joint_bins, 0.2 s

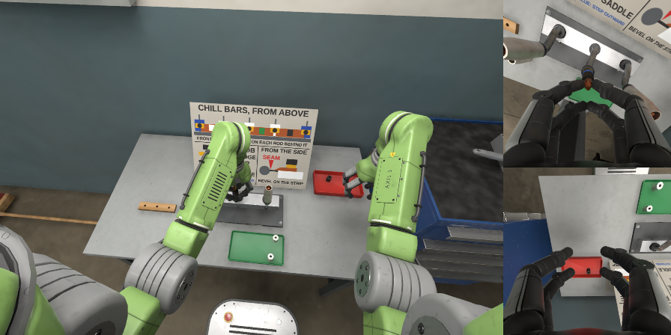R joints 13 -24 93 42 124 143 20, 473 -288 1024, 0 0 -100, -1 100 0, 40, tips 18 -28 147, 18 28 147, -18 28 146, -18 -28 146. L joints -17 -26 85 48 128 137 -102, 459 86 981, 0 0 -100, 39 -92 0, 9, tips 19 13 146, 18 -12 145, -18 -6 143, -18 6 143. Torso joints 797. Base. Head 5 55. Camera 105 5 1633, 57 5 -82, 9 -100 0

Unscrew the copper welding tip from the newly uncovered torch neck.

128 128 128 128 128 128 128 81 128 128 128 128 128 128 128 128 128 128 128 128 127 133 122 132 125 132 156 0 128 128 128 128 128 128 128 128 128 128 128 128 128 128 128 128 128 128
